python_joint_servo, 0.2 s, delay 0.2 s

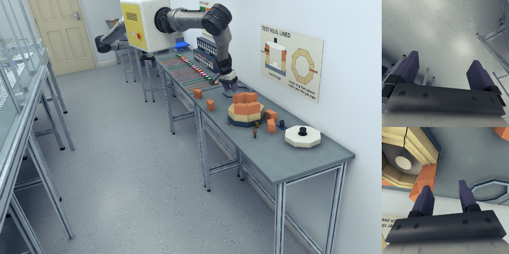R joints 8 99 -65 135 30 -43 61, 229 -447 999, 23 -5 -97, -15 99 -9, 49. L joints -52 44 32 121 52 -81 31, 170 522 952, 0 0 -100, 50 -87 0, 94. Torso joints 516. Base. Camera -732 -1691 1636, 42 77 -48, 84 -53 -12
right.servo_j([0.138, 1.731, -1.134, 2.363, 0.517, -0.748, 1.067])
right.gripper.move(0.049)
left.servo_j([-0.912, 0.762, 0.561, 2.108, 0.907, -1.417, 0.549])
left.gripper.move(0.094)
torso.move(0.516)
base.move(0.000, 0.000, 0.000)

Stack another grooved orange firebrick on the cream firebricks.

right.servo_j([0.093, 1.653, -1.097, 2.411, 0.536, -0.868, 0.786])
right.gripper.move(0.046)
